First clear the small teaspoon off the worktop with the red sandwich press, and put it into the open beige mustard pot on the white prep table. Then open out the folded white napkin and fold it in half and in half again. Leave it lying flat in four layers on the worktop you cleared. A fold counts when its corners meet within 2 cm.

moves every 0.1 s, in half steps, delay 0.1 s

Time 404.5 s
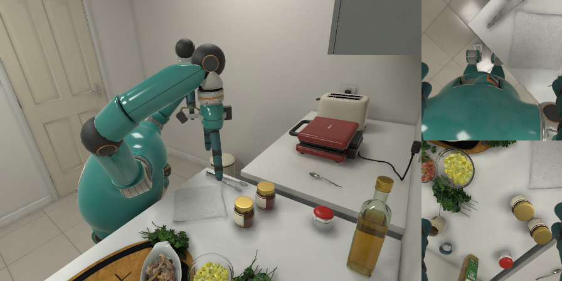C525 R499576380499600500490500599126t500425646i512574647m488574647e434553376 L477573481500600499511499401126t500575645i512426647m488426647e472552546

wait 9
Rt500501500i500499500m500499500
R504502505t500509500i500491500m500491500
R508502506t500512500i500488500m500488500
R507500505t500511500i500489500m500489500
Rt500508499i500490499m500490499
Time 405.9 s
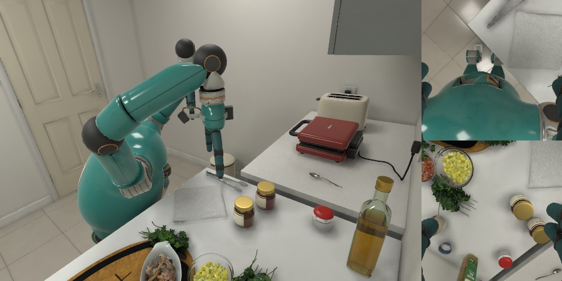C525 R500576381499600500490500599111t500435646i512564647m488564647e435553377 L477573481500600499511499401126t500575645i512426647m488426647e472552546

Rt500507500i500489500m500489500
Rt500506500i500489500m500489500
Rt500506500i500488500m500488500
Rt500507499i500489496m500489496
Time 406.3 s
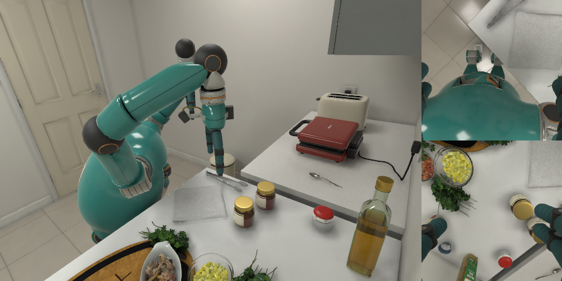C525 R500576381499600500490500599091t500443646i512551647m488551647e435553377 L477573481500600499511499401126t500575645i512426647m488426647e472552546

R500502497502498499500t500508500i500489492m500489492
R502506493503494497500t500508500i500494495m500494495
R507510486506490495500t500509497i500496494m500496494
R510514478508486491500t500509493e495516478
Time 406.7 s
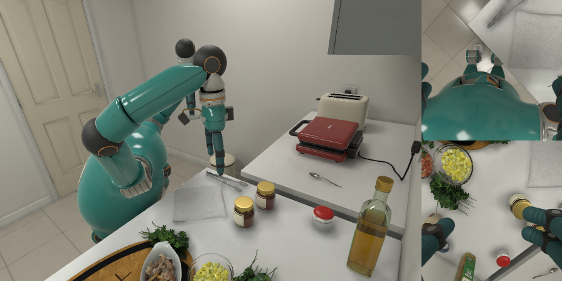C525 R500576380501600502487498599069t500452646i512539641m488539641e435553376 L477573481500600499511499401126t500575645i512426647m488426647e472552546

R514518473508480488500t500507494i500500499m500500499e494520474
R518524472511474485500t500507502i500494498m500494498e495530465
R525530471513470481500t500499501i500500499m500500499e499538459
R532536470513466478500t500503497i500499500m500499500e502544456
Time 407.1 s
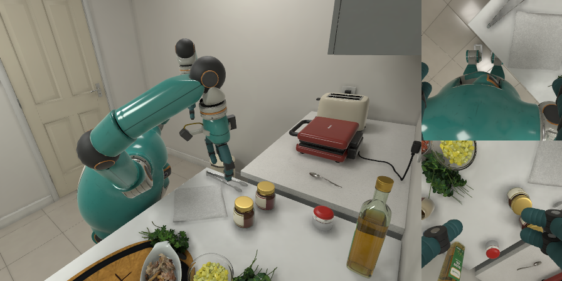C525 R504581375510599511470492595056t500462642i512535638m488535638e434558370 L477573481500600499511499401126t500575645i512426647m488426647e472552546

R541542474512460477500t500508496i500496499m500496499e508550454
R548546483512454474500t500500496i500501500m500501500e515556456
R559550495511448470500t500498497
R569552508507444465500
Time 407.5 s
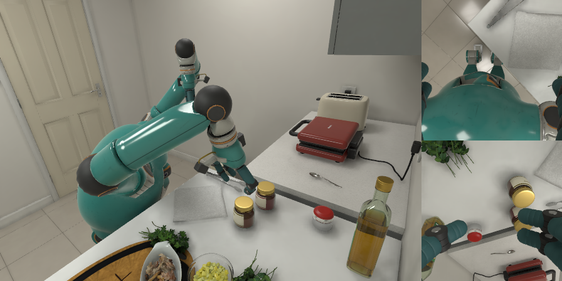C525 R514591370522594526439492579052t500465638i512534637m488534637e435570360 L477573481500600499511499401126t500575645i512426647m488426647e472552546

R577550524505442462500i500502500m500502500e540566469
R583546546504438458500e553566476
R589540566501436455500
R592532588496434451500e570556499
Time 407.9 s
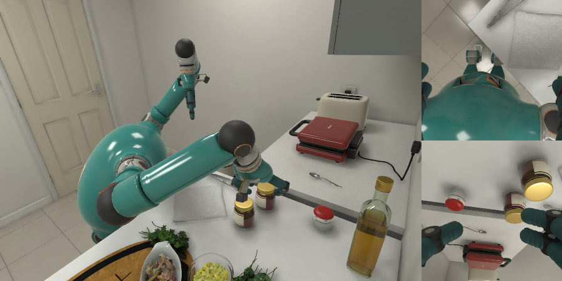C525 R532601379532584543410513543057t500462636i512537637m488537637e445585353 L477573481501600499511499401126t500575645i512426647m488426647e472552546

R588520609493432448500e576548510
R582508627489430444500e580536521
R576502640484428440500e582524533
R564494645478430440500e579512541
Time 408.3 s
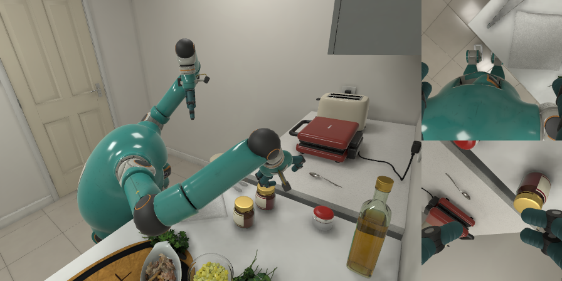C525 R551605405537573557414550491057t500462636i512537637m488537637e462596355 L477573481500600500511499401126t500575645i512426647m488426647e472552546

R548492632469438445500e573500546
R535496601460450452500e560486546
R527498576453460459500e549478545
R524494560451466463500e540472545
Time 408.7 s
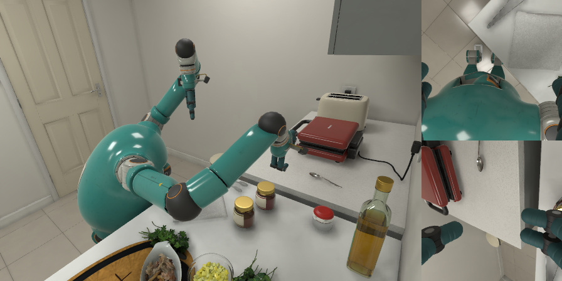C525 R561604431539574555453567443057t500462636i512537637m488537637e479596365 L477573481500600500511499401126t500575645i512426647m488426647e472552546

R524490548446468464500e536470546
R523488533442472465500e527468542
R521484519443476467500e518462537
R520478512446480470500e514462535
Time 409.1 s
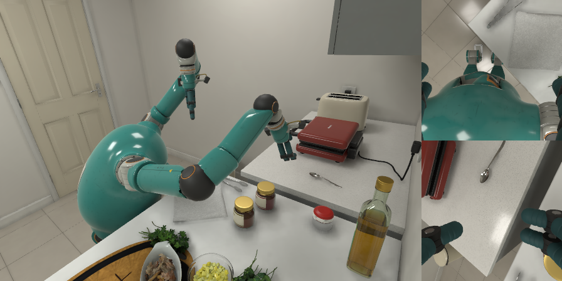C525 R567602440549581533487544411057t500462636i512537637m488537637e487589375 L477573481500600500511499401126t500575645i512426647m488426647e472552546

R518474509451484473500
R512472508458488478500
R509474505465490483500
R507476505473492486500e501478517
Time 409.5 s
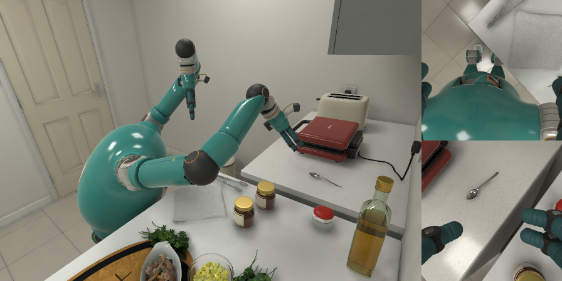C525 R571595441562578511504511401057t500462636i512537637m488537637e490583382 L477573481500600499511499401126t500575645i512426647m488426647e472552546

R505484503481496490500
R504490502491498495500
hold
R500500500
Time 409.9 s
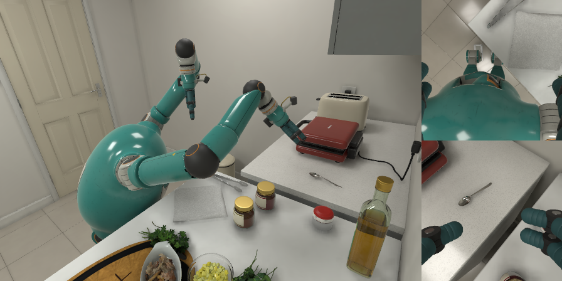C525 R572592442566575504508499400057t500462636i512537637m488537637e490579385 L477573481500600499511499401126t500575645i512426647m488426647e472552546

hold
hold
R515518508497502503500
R531540516492504506500
R545558525489506512500
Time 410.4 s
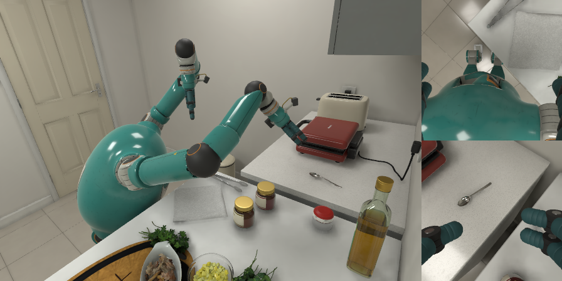C525 R574595443565576502507497400057t500462636i512537637m488537637e491580387 L476573481501600499511499401126t500575645i512426647m488426647e472552546

R553568529486508514500
R557574531484510516500
R557576531484510516500
R557578531486508514500
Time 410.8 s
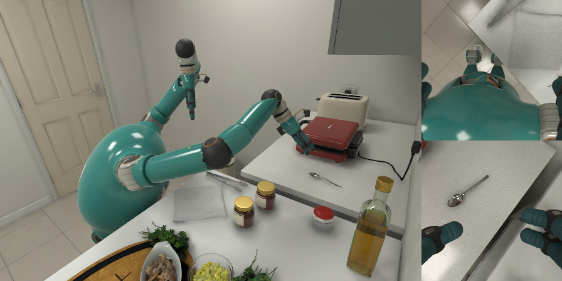C525 R585610448556582490501487401057t500462636i512537637m488537637e500583401 L477573481500600500511499401126t500575645i512426647m488426647e472552546

R556578529487508513500
R546578521489506509500
R534576513
R525564505497502500500
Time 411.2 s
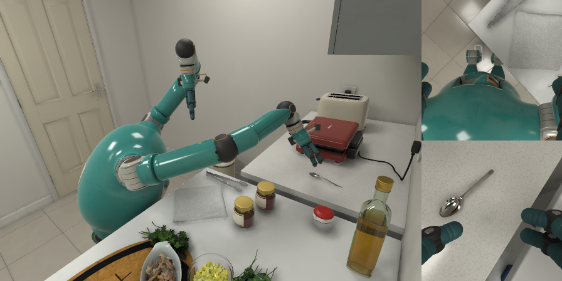C525 R596627454548586480498478402057t500462636i512537637m488537637e507590423 L477573481500600499511499401126t500575645i512426647m488426647e472552546

R517550501
R508526501
R503508500
hold
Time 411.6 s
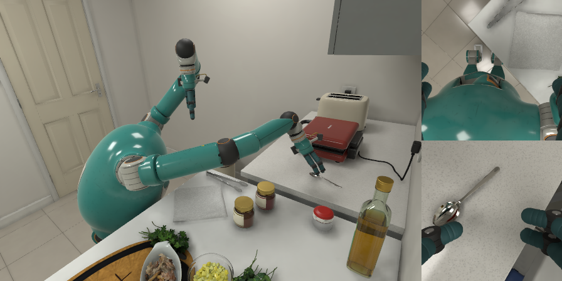C525 R599636454548585479497477403057t500462636i512537637m488537637e508596427 L477573481500600499511499401126t500575645i512426647m488426647e472552546

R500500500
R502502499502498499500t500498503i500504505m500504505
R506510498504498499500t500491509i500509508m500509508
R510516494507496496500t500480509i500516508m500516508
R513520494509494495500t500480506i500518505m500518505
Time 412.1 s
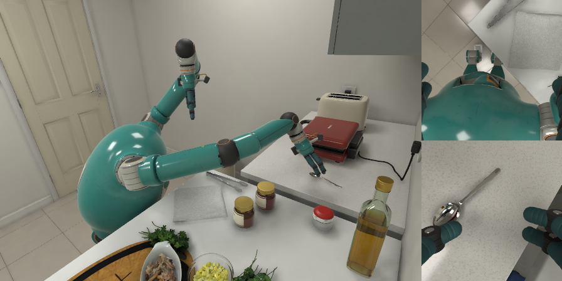C525 R600637454548585481498479402065t500459640i512541642m488541642e508597426 L477573481500600499511499401126t500575645i512426647m488426647e472552546

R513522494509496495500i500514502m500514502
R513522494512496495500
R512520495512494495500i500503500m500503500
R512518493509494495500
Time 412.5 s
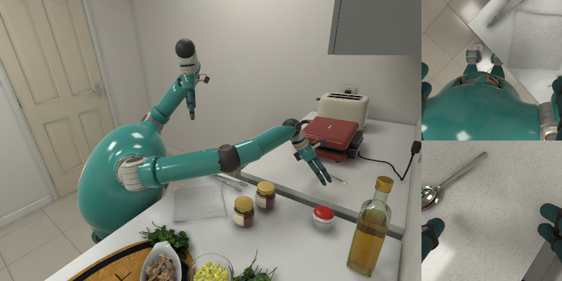C525 R603642453552585489501486401103t500439646i512559647m488559647e509600421 L477573481500600499511499401126t500575645i512426647m488426647e472552546

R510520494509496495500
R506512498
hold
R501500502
